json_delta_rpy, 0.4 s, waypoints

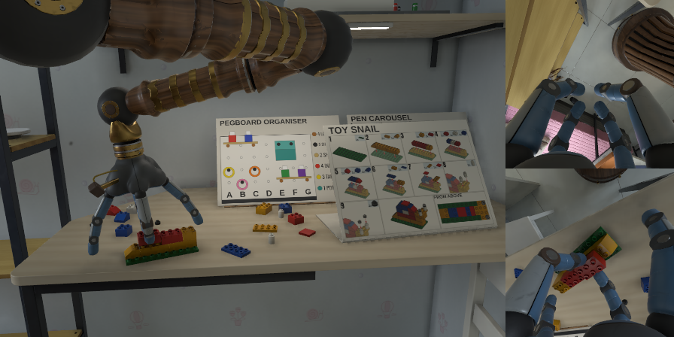R 483 -122 54, 6 -10 -99, 84 54 0, 25, tips 0 -22 177, 115 0 177, 0 23 177, -116 0 177. L 387 428 295, 0 0 -100, 0 -100 0, 30, tips 0 25 178, 25 0 178, 0 -25 178, -25 0 178. Camera -227 -487 374, 96 17 -23, 17 -99 -2

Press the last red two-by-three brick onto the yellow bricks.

{"right": {"position": {"x": 1.2, "y": -0.8, "z": -1.4}, "grip": 0.05, "thumb": {"thumb_x": 0.0, "thumb_y": 19.5, "thumb_z": -12.4}, "index": {"index_x": 0.1, "index_y": 0.0, "index_z": -0.1}, "middle": {"middle_x": 0.1, "middle_y": -29.4, "middle_z": -18.4}, "ring": {"ring_x": 0.3, "ring_y": 0.0, "ring_z": 0.1}}, "left": {"index": {"index_x": 0.4, "index_y": -0.1, "index_z": 0.2}, "middle": {"middle_x": 0.0, "middle_y": -0.4, "middle_z": 0.2}, "ring": {"ring_x": -0.4, "ring_y": -0.1, "ring_z": 0.2}}}
